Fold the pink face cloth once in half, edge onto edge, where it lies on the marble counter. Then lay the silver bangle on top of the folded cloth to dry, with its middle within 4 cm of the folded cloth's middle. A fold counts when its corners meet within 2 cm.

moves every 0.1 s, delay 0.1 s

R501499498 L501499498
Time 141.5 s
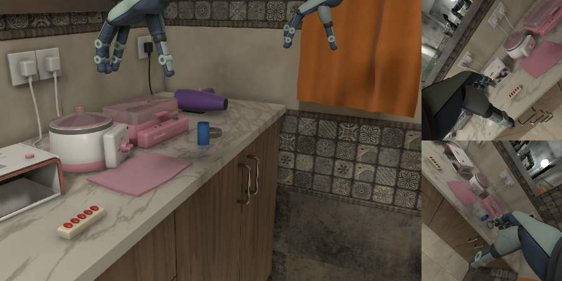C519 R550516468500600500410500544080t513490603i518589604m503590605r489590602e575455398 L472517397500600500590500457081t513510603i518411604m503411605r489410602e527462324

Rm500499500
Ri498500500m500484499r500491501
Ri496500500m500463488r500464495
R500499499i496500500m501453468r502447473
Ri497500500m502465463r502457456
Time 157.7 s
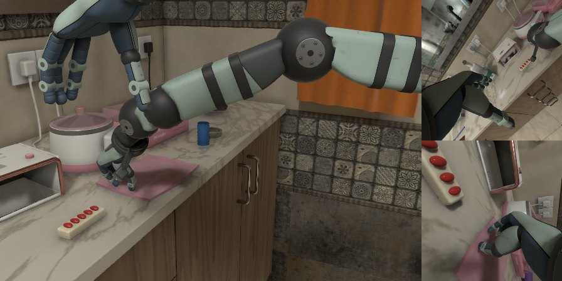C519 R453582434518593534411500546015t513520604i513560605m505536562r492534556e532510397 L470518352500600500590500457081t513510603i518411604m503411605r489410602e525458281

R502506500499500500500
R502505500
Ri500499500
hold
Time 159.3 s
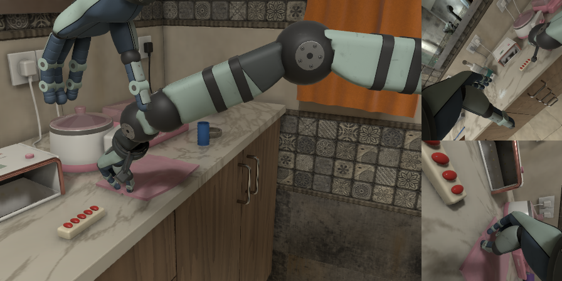C519 R453584434516593533411499546008t512525604i512555606m505536562r492534556e532511397 L470517352500600500590500457081t513510603i518411604m503411605r489410602e525458281

Rt501505500i501492499
Rt501505500i501491499
Rt501505500i501492499
Rt501505500i501493499
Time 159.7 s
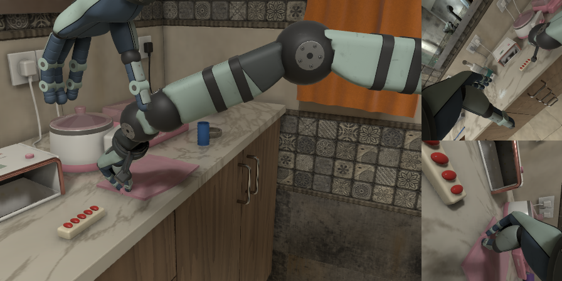C519 R453584434516593533411499546001t512529605i513549606m505536562r492534556e532511397 L470517352500600500590500457081t513510603i518411604m503411605r489410602e525458281

Rt501506500i501497499
Rt501507499
Rt501508499
R503503500t501506499i501494499
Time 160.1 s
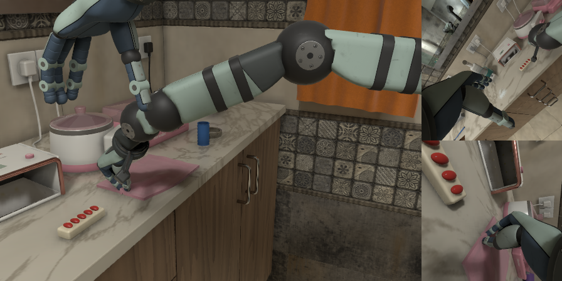C519 R453584434516593533411499546000t512532605i513549606m505536562r492534556e532511397 L470517352500600500590500457081t513510603i518411604m503411605r489410602e525458281

Rt501509497i501489497m500500498r500500499
Rt502511496i502487496m500500497r500500497
Ri502487496
Rm500500497
Rr500500498
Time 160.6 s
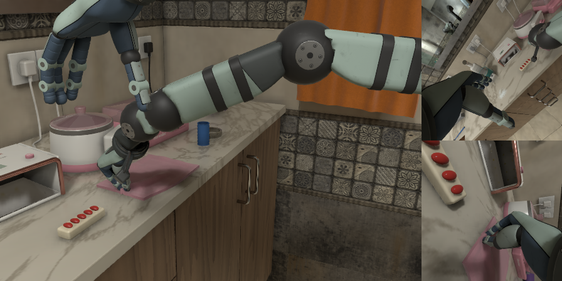C519 R453584434516593533411499546000t512533605i513547606m505537560r492534553e532511397 L470517352500600500590500457081t513510603i518411604m503411605r489410602e525458281

Rm500500497r500500498
Rr500500498
Rm500500497r500500498
Rr500500498
Rm500501498r500501498
hold
hold
Rr500501499
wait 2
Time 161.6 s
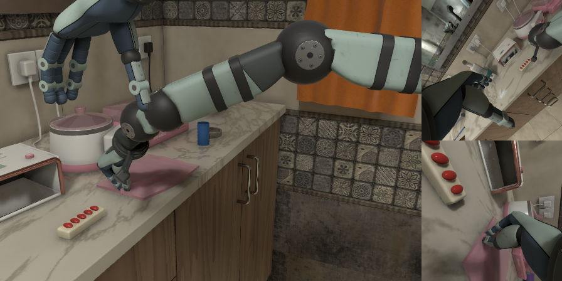C519 R453584434516593533411499546000t512533605i513547606m505538554r492535548e532511397 L470517352500600500590500457081t513510603i518411604m503411605r489410602e525458281

R503497502493500504500
R504494503486500507500
R505493504484500509500
R504493504484500509500
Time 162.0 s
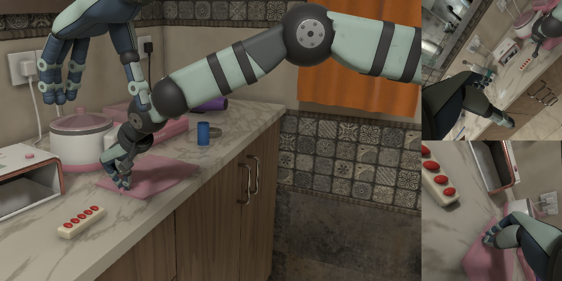C519 R453583434510597521411499546000t512533605i513546606m505538554r492536548e534506402 L470518352500600500590500457081t513510603i518411604m503411605r489410602e525458281

R504494504484500510500
R504495504484500510500
R504495504483500509500
R503496504483500509500
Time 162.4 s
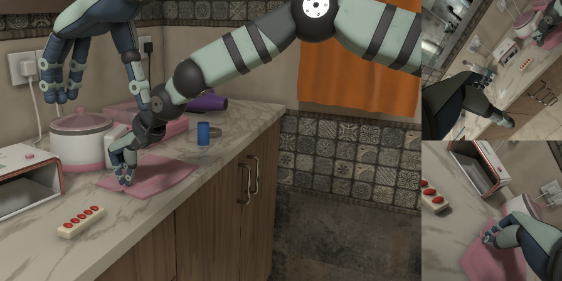C519 R454580435496600497412497547000t512533605i513546606m505538554r492536548e540498416 L470517352500600500590500457081t513510603i518411604m503411605r489410602e525458281

R504497505484500509500
R504498505484500509500
R504498505484500509500
R505498505484500509500
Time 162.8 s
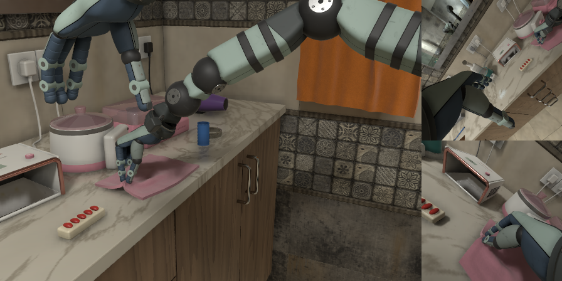C519 R454579436482595473412497547000t512533605i513546606m505538554r492536548e547498429 L470517352500600500590500457081t513510603i518411604m503411605r489410602e525458281

R505498505484499509500
R504498506484500509500
R504499506484500510500
R505499506484500510500
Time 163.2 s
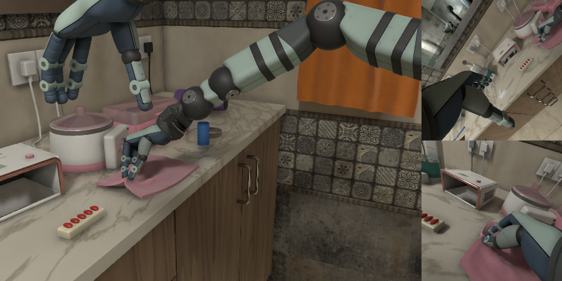C519 R455578438470582451412496548000t512533605i513547606m505538554r492536548e553504440 L470517352500600500590500457081t513510603i518411604m503411605r489410602e525458281

R505499506484500509500
R505498506484500509500
R505499507484500509500
R505499508485500509500
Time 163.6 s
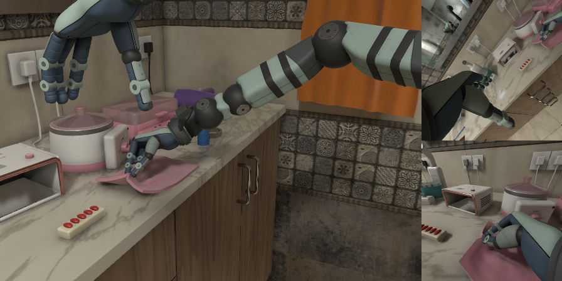C519 R457577441460563434413496549000t512533605i513547606m505538554r492536548e559513448 L470517353500600500590500457081t513510603i518411604m503411605r489410602e525458281

R506500509484500509500
R507500511484500510500
R509500514484500510500
R511500517485500509500
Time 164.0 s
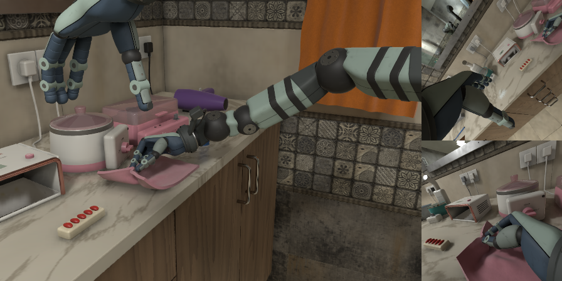C519 R459576445452539421414496550000t512533605i513547606m505538554r492536548e563527452 L470517353500600500590500457081t513510603i518411604m503411605r489410602e525458281

R514500521491500505500
R515499523
R516498526
R517499530
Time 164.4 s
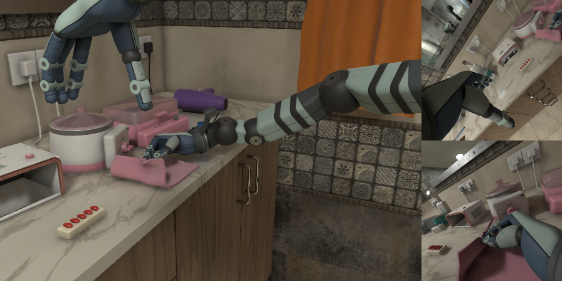C519 R464576455450527418414496551000t512533605i513547606m505538554r492536548e566538452 L470517353500600500590500457081t513510603i518411604m503411605r489410602e525458281

R517500530
R516500528
R514500522
R511501515
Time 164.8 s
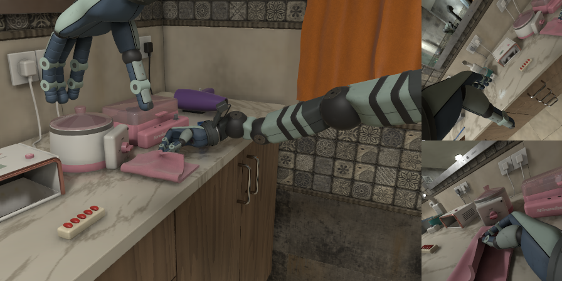C519 R471577469450527418414496551000t512533605i513547606m505538554r492536548e567546450 L470517353500600500590500457081t513510603i518411604m503411605r489410602e525458281

R506499506
R503498500
hold
hold
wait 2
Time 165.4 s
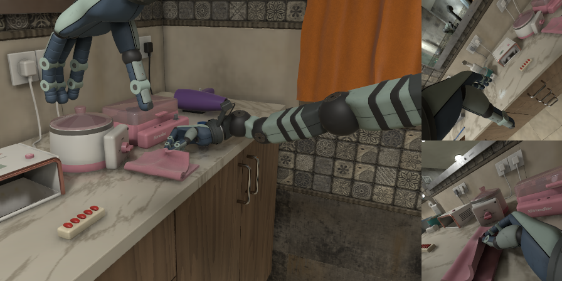C519 R473577472450527418414496551000t512533605i513547606m505538554r492536548e566548448 L470517353500600500590500457081t513510603i518411604m503411605r489410602e525458281

R501498497
R501498496
R501498496
hold
hold
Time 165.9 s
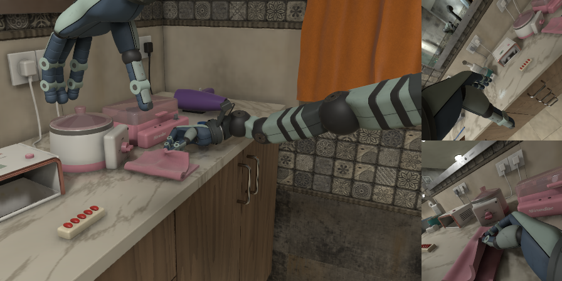C519 R473577472450527418414496551000t512533605i513547606m505538554r492536548e566548449 L470517353500600500590500457081t513510603i518411604m503411605r489410602e525458281

hold
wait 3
R503497499501502500500e507495507
R507498500500505500500e516488515
R509498500499506501500e519484517
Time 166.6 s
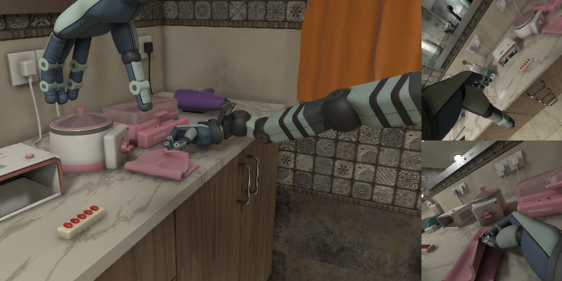C519 R473577472448528419415496553000t512533605i513547606m505538554r492536548e568547450 L470518353500600500590500457081t513510603i518411604m503411605r489410602e525458281

R510499500500505501500e515483514
R507499500500503500500
hold
hold
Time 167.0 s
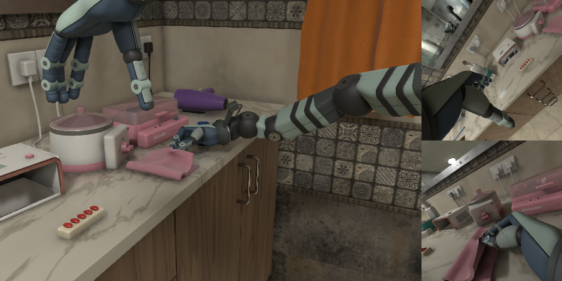C519 R476577473443527422419496558000t512533605i513547606m505538554r492536548e575541456 L470517353500600500590500457081t513510603i518411604m503411605r489410602e525458281

hold
R501499498
hold
Rt501508497i501491497m500500501r500500501
Rt501498499i500501499m500499504r500499503
R501499499t501487500i500513500m500499506r500498506
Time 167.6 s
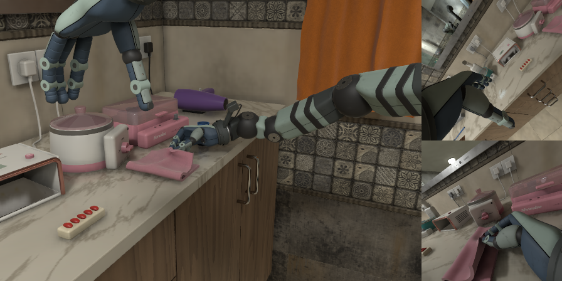C519 R476577473443527422418496558000t512533605i513547606m505538554r492536548e575541456 L470517353500600500590500457081t513510603i518411604m503411605r489410602e525458281

R502499500t501483500i499516499m500499506r500498506
Rt500485499i499515499m500500504
R502498500t500492499r500500502
R503497502t500497500i500503500m500500501
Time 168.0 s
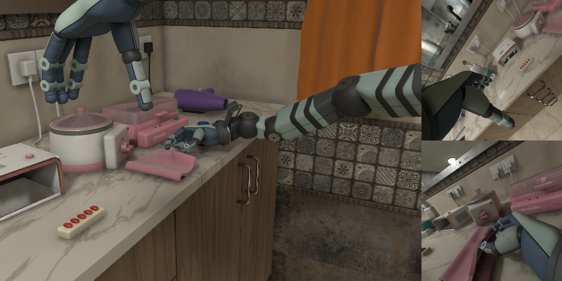C519 R476577473443527422418496558017t513518605i513561605m505536561r492533554e574541456 L470517353500600500590500457081t513510603i518411604m503411605r489410602e525458281

R505497504m500500501
R505493506503501497500
R505489506508502492500i500499500
R508482507512503489500
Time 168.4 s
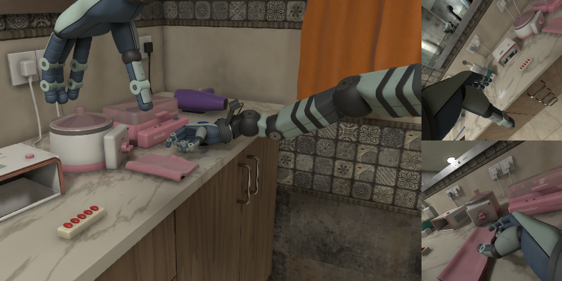C519 R478576475444529423419496558022t513515605i513564605m505536562r492534555e575539457 L470518353500600500590500457081t513510603i518411604m503411605r489410602e525458281

R511474508513504488500
R514471511513504488500
R515474514513503487500
R515480520513503487500
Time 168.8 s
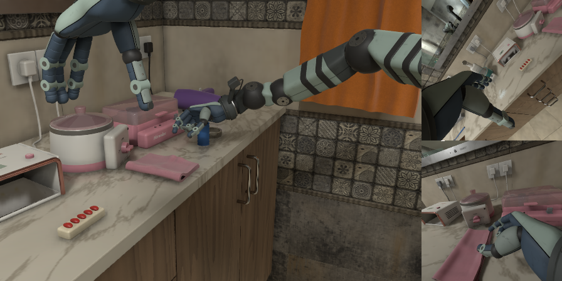C519 R482567480447552433421499562022t513515605i513563605m505536562r492534555e581515461 L470517353500600500590500457081t513510603i518411604m503411605r489410602e525458281

R515487524513503488500
R514493526513503488500
R514496527513504487500
R514497527512504487500
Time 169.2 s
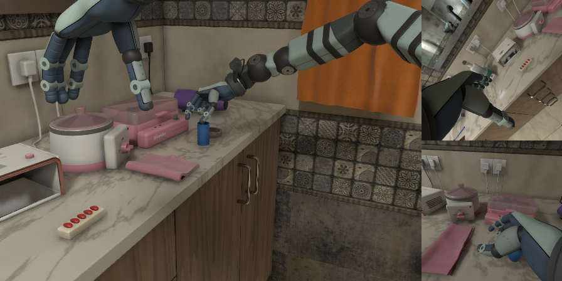C519 R489562491456573448425501566022t513515605i513563605m505536562r492534555e582503459 L470517353500600500590500457081t513510603i518411604m503411605r489410602e525458281

R514496526512503488500
R514497526513503488500
R514497527513503488500
R514499527513503488500
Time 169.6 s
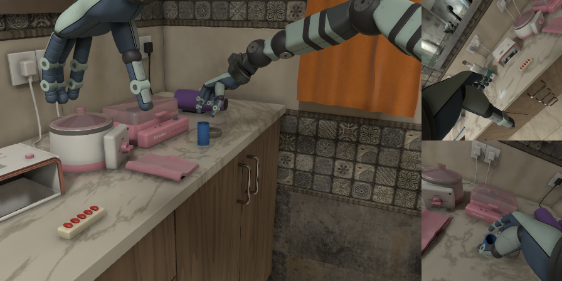C519 R495562504469588465429503570022t513515605i513563605m505536562r492534555e578498456 L470517353500600500590500457081t513510603i518411604m503411605r489410602e525458281

R514501526513504487500
R512506522513504487500
R509513517513503488500
R506516511512503489500
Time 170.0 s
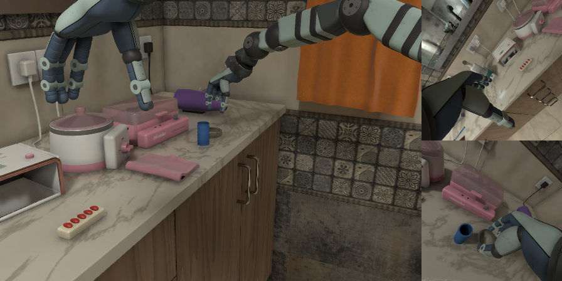C519 R501564517485598484433502574022t513515605i513563605m505536562r492534555e572499453 L470517353500600500590500457081t513510603i518411604m503411605r489410602e525458281

R503515504511503490500
R501511499508502493500
hold
hold
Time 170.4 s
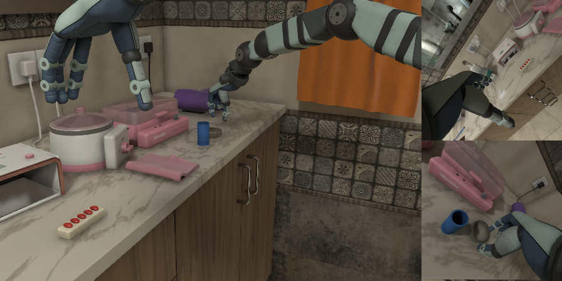C519 R503571521499600500436500577022t513515605i513563605m505536562r492534555e565500449 L470517353500600500590500457081t513510603i518411604m503411605r489410602e525458281

R501499499500500500500
R501499499
hold
hold
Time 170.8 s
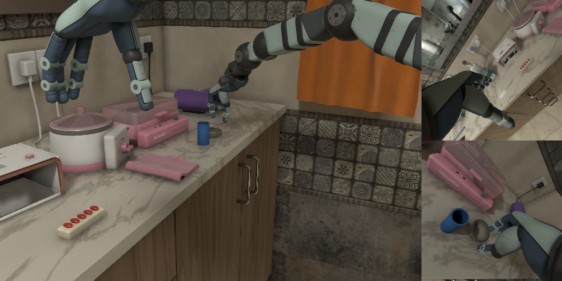C519 R503571521500600500436500577022t513515605i513563605m505536562r492534555e565500449 L470517353500600500590500457081t513510603i518411604m503411605r489410602e525458281

hold
R500499498
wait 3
R500511500t500504500i500497500
R499523501
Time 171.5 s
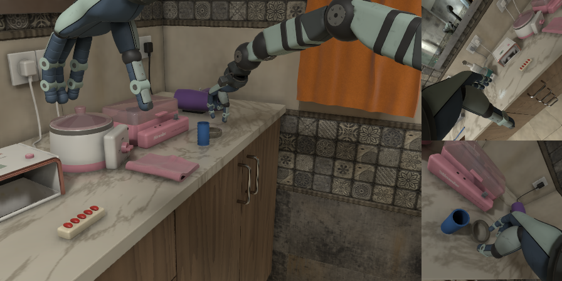C519 R503571521500600500436500577022t513515605i513563605m505536562r492534555e565501449 L470517353500600500590500457081t513510603i518411604m503411605r489410602e525458281

R499528501t500508499i500493499m500500498r500500498
R500526500t500502500i500498500m500501500r500500501
R501515499t500503499i500497499m500501500r500500501
Rt500498500i500501500m500500501
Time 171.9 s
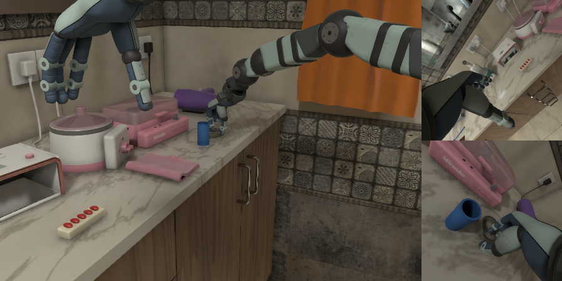C519 R502583521500600500436500577013t513521604i513558605m505537561r492534554e563509450 L470518353500600500590500457081t513510603i518411604m503411605r489410602e525458281

R501498498
hold
Rt500501500
Rt500505500i500497500
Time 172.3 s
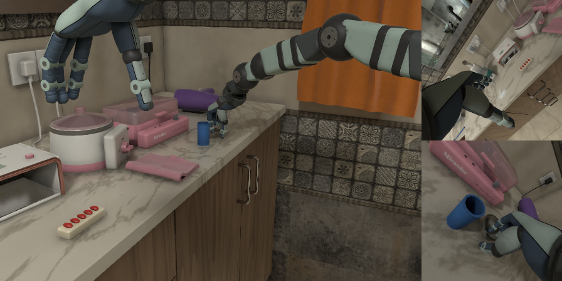C519 R502584521500600500436500577015t513520604i513559605m505537562r492534556e563510451 L470517353500600500590500457081t513510603i518411604m503411605r489410602e525458281

hold
Rt500504500i500497500
Rt500503500i500497500
Rt500503500i500497500
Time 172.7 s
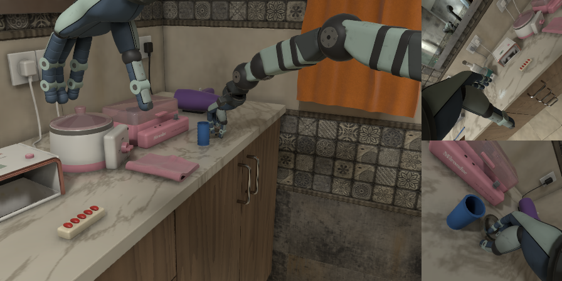C519 R502584521500600500436500577009t513525604i513556605m505537562r492534556e563510451 L470517353500600500590500457081t513510603i518411604m503411605r489410602e525458281

Rt500503500i500497500
Rt500504500i500497500
Ri500497500
Rt500504500i500496500
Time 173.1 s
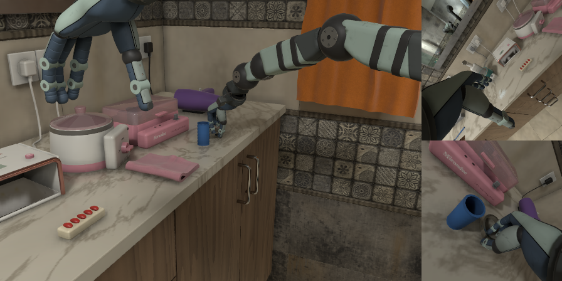C519 R502584521500600500436500577003t513529604i513553605m505537562r492534556e563510451 L470517353500600500590500457081t513510603i518411604m503411605r489410602e525458281

Rt499504500i500496500
Ri500496500
Rt500504500i501496500
Rt501503499i501497499
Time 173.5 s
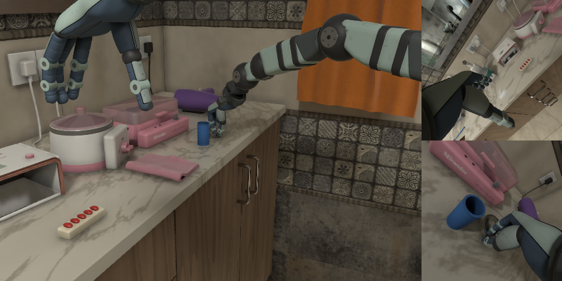C519 R502584521500600500436500577000t512532605i513549606m505537562r492534556e563510451 L470517353500600500590500457081t513510603i518411604m503411605r489410602e525458281

Rt501509496i501491496m500500498r500500498
Rt502515493i503485493m500500497
Rt502515494r500500497
Rt502515494m500500497
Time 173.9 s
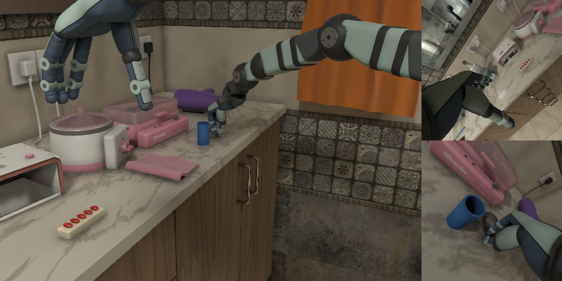C519 R502584521500600500436500577000t513534604i515547604m505537560r492534554e563510451 L470517353500600500590500457081t513510603i518411604m503411605r489410602e525458281

Rm500500497r500500498
Rr500500498
Rt504513494i499487494m500500497r500500498
R501498498
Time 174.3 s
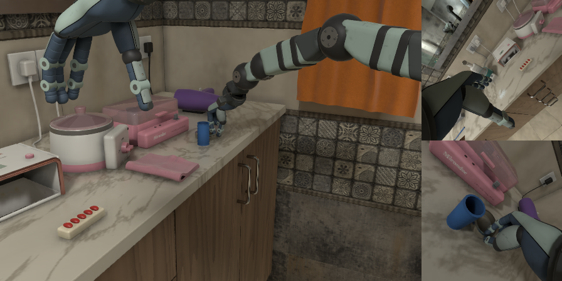C519 R502584521500600500436500577000t511535603i517546604m505537557r492534551e563510451 L470517353500600500590500457081t513510603i518411604m503411605r489410602e525458281

R501494498t506513495m500500498r500500498
R501488499t507514494i502488495m500500498r500500498
R501479498
R501471497
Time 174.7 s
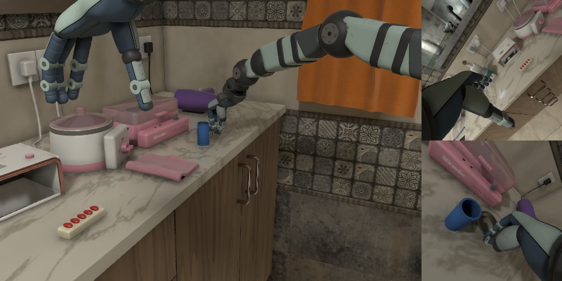C519 R502580522500600500436500577000t512534603i514546604m505537554r492534549e563509450 L470517353500600500590500457081t513510603i518411604m503411605r489410602e525458281

R499462493m500501499r500501499
R496459487500500499500
R489469473
R484485461
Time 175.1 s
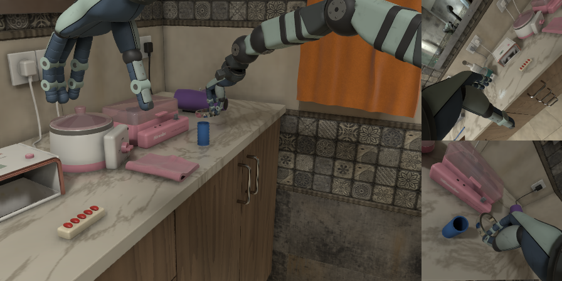C519 R501565518500600500436500577000t513534603i514547605m505538553r492535548e564498448 L470517353500600500590500457081t513510603i518411604m503411605r489410602e525458281

R481494455t503514495r500501499
R480498454
R480499454
R481499454
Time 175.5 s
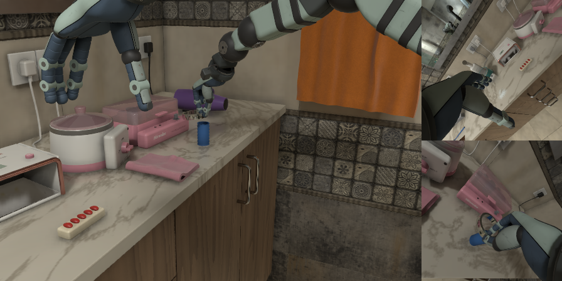C519 R492563499501600500436500577000t513534604i514547605m505538553r492536547e560487438 L470517353500600500590500457081t513510603i518411604m503411605r489410602e525458281

R481499454
R481499454
R480499454
R481500455
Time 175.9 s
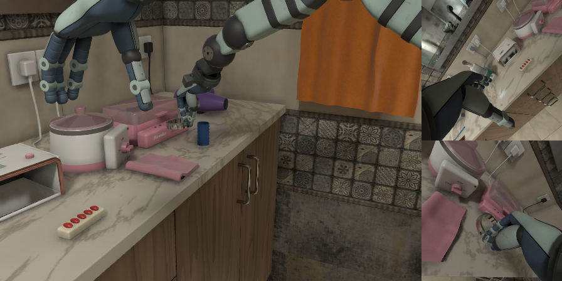C519 R483563479501600500436500577000t513535604i514547605m505538553r492536547e555482428 L470517353500600500590500457081t513510603i518411604m503411605r489410602e525458281

R482506457
R484514461
R490525475500499500500
R496532490
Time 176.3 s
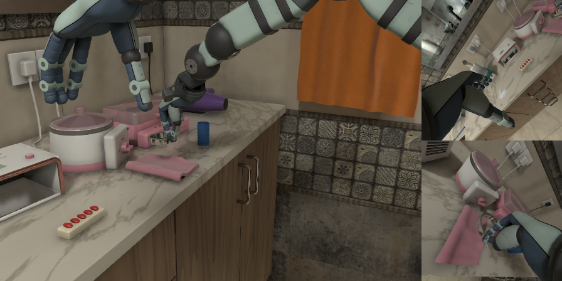C519 R475568461501600500436500577000t513535604i514547605m505538553r492536547e549482419 L470517352500600500590500457081t513510603i518411604m503411605r489410602e525458281

R500530498
R501522500
R502513500
R502507499
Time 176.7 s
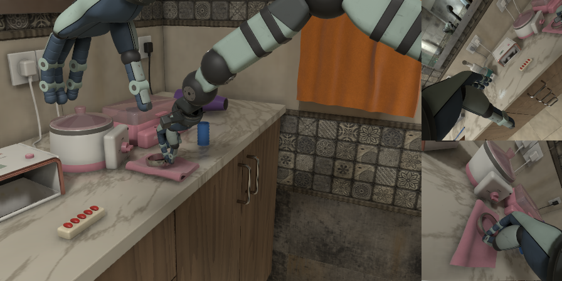C519 R474580460501600500435501576000t513535604i514547605m505538553r492536547e545489419 L470518353500600500590500457081t513510603i518411604m503411605r489410602e525458281

R501503499
hold
hold
hold
hold
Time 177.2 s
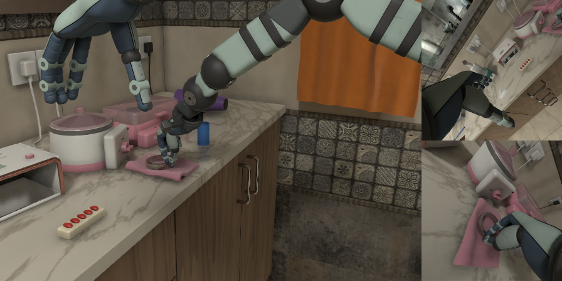C519 R474581460501600500435500576000t513534604i514547605m505538553r492536547e545490419 L470517352500600500590500457081t513510603i518411604m503411605r489410602e525458281

R502499500
R502499502
hold
hold
hold
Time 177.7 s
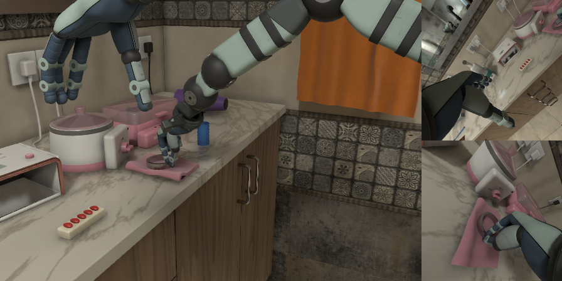C519 R475581460501600500435500576000t513534604i514547605m505538553r492536547e545490420 L470517352500600500590500457081t513510603i518411604m503411605r489410602e525458281

Rt502507498i501493498
Rt499500500i500499500
Rt500499500i500501500
hold
